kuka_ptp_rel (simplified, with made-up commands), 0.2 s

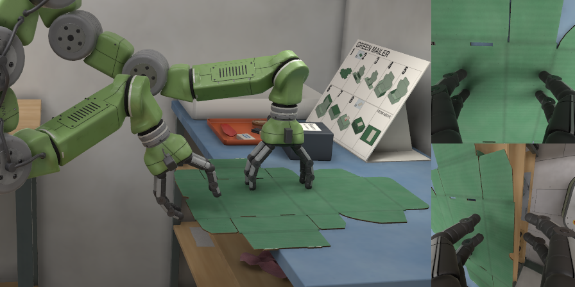R joints -36 -41 34 117 12 -100 -115, 378 -76 29, 53 0 -85, -85 0 -53, 70, tips 19 -43 147, 18 43 147, -18 43 147, -18 -43 147. L joints -15 27 25 48 136 125 -29, 597 58 16, 0 0 -100, 100 -1 0, 113, tips 18 64 146, 18 -65 146, -18 -65 146, -18 65 146. Torso joints 737. Base. Camera 94 -1412 531, 22 94 -27, 97 -22 5

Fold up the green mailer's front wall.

R: PTP_REL {A1 2.81, A2 3.18, A3 -0.86, A4 -3.48, A5 0.10, A6 2.55, A7 -3.33}
R: GRIP(70.2)
L: GRIP(110.3)
